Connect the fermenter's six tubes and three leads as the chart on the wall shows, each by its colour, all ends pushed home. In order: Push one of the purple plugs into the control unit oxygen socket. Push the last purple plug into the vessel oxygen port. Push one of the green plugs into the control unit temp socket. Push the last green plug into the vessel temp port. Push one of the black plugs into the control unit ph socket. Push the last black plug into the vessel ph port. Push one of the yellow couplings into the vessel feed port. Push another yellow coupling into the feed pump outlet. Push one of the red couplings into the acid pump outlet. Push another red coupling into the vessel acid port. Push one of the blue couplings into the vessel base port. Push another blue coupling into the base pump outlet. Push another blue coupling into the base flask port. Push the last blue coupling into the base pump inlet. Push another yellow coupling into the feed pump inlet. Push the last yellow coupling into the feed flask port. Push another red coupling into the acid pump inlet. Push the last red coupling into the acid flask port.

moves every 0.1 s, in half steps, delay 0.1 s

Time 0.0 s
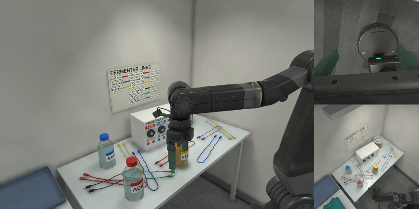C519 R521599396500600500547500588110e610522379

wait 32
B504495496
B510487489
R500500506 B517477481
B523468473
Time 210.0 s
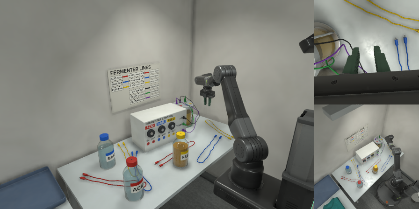C519 R606634623509599513559505420027e601550526

R521502470493568508500
R519500472495566506500
R519500472496564505500
R518500471496562502500
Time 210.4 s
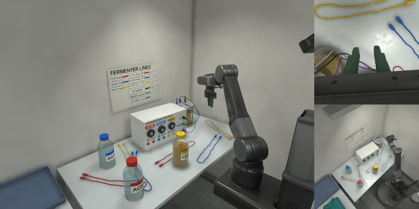C519 R611634617509600504512503401027e603549525

R517500472496560502500
R515498474497556500500
R514498475496554499500
R514498475496552499500
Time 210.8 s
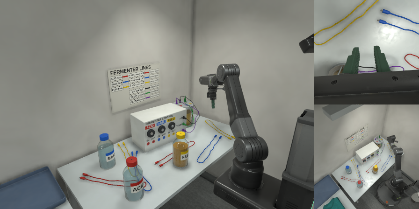C519 R615635611509600497468500405027e605548524

R513498477496548499500
R511498478497546497500
R510498480497542497500
R509498481497540497500
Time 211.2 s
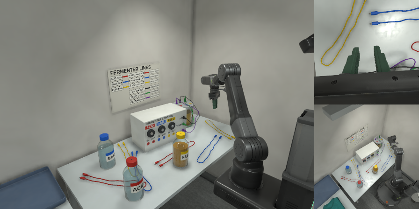C519 R617635607508599492437499423027e606548524

R509496481497536497500
R509496484497532497500
R508498485497530497500
R506498487497526497500
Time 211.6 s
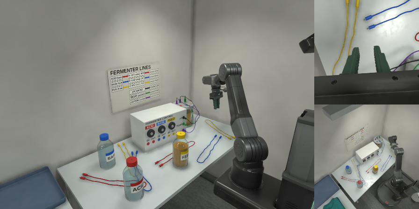C519 R619634604508599487419499442027e607547523

R506498487498522496500
R505498488500518497500
R504498490498514499500
R501496493498512499500
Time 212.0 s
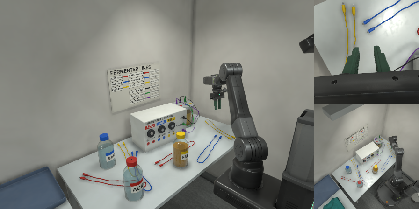C519 R620634602507599485411500454027e607547523

R500498494500508500500
R500498494500504500500
hold
hold
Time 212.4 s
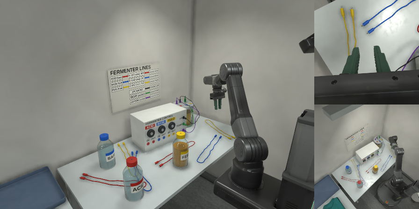C519 R620634601507598484409500458027e608547523

R501500498
R504506495497500497500
R508516494493500496500
R514532491487500494500
R519548487481500491500
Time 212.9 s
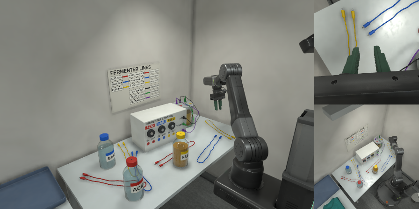C519 R622637601509598480409500458027e608550526

R525560487478500489500
R532568488474500488500
R533572487472498486500
R532574485472498486500
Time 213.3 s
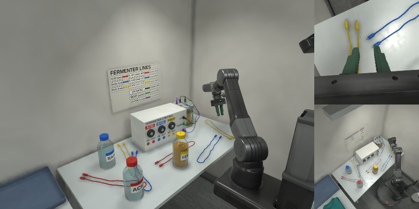C519 R628651599517591462409500458027e608563538

R531570482472500486500
R533566484472500486500
R530558484474500488500
R525550484480500490500
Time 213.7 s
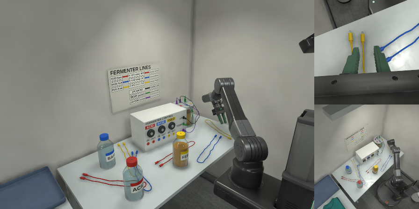C519 R635667596526578444409500457027e608579549

R518534489485500492500
R511518494491500495500
R505508497
hold
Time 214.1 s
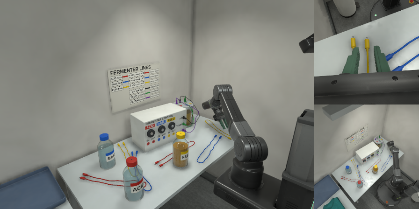C519 R638674594530571436409500458027e609586552

hold
R500504494500500500500
R502510491
R506522484
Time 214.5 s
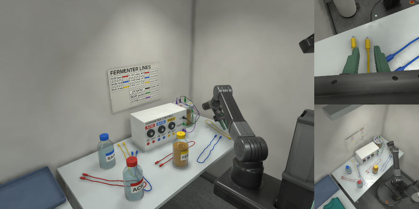C519 R639675593530571436409500458027e609586552

R510534477500502500500
R512542474
R512542471500502500500
R510536474
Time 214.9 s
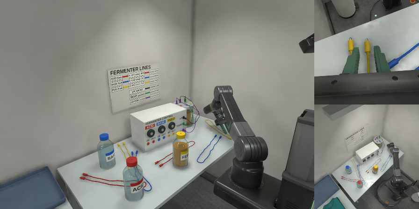C519 R641684588529570435409500459027e611588553

R507528477
R505520483
R504512490
R501508493
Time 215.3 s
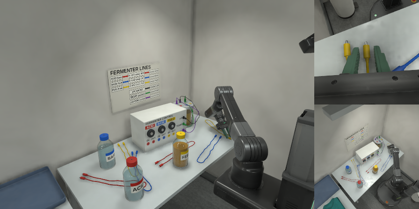C519 R643690585529570435409500459027e611589553

hold
R500500497
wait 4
R500498500
R500496500
R500496500
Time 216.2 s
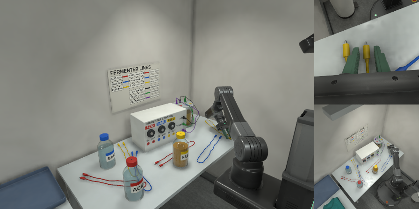C519 R643690585529571435409500459027e611589554

hold
hold
R500498497500500500473
hold
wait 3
